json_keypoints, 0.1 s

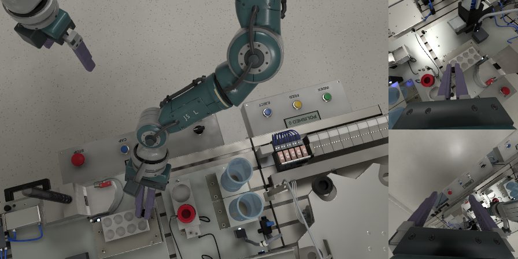R 295 9 1111, 0 0 -100, 0 100 0, 80. L 470 247 909, 60 16 -78, 27 -96 1, 8. Camera 444 357 1733, -22 -13 -97, -50 87 0
{"right": {"points": [294.8, 9.5, 1231.5, 294.9, -40.5, 1111.5, 294.8, 59.5, 1111.5]}, "left": {"points": [397.5, 227.1, 1002.6, 473.6, 233.2, 908.9, 466.0, 260.1, 908.7]}}

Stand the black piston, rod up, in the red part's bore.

{"right": {"points": [294.8, 9.6, 1231.5, 294.9, -40.5, 1111.5, 294.8, 59.5, 1111.5]}, "left": {"points": [390.5, 259.7, 1008.0, 455.2, 273.2, 907.3, 447.9, 291.9, 907.1]}}
